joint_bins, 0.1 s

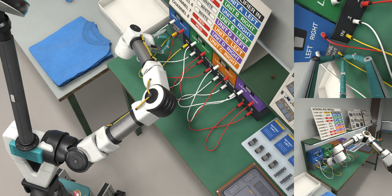R joints -25 136 47 101 -116 66 97, 797 -329 50, 71 -36 -61, -45 43 -78, 12, tips 0 -13 199, 10 6 199, -10 6 199. Torso joints 120. Base. Camera -341 -786 1829, 41 22 -89, 33 -94 -9

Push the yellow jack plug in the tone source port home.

135 124 127 138 129 133 130 21 128 128 128 128 128 128 128 128 128 128 128 128 128
